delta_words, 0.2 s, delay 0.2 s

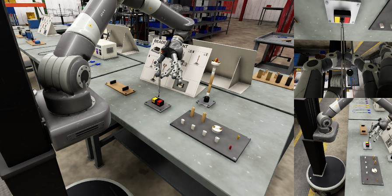R 76 321 807, -43 73 -53, 74 -5 -67, 4, tips 0 -15 175, 30 100 175, 0 12 177, -30 96 176. Camera 504, 1 50 87, 100 -2 0

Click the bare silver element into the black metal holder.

R left 1 down 3 near 1 tipnear 1 tipleft 1 close 4t500517492i500500500m500473486r500500500
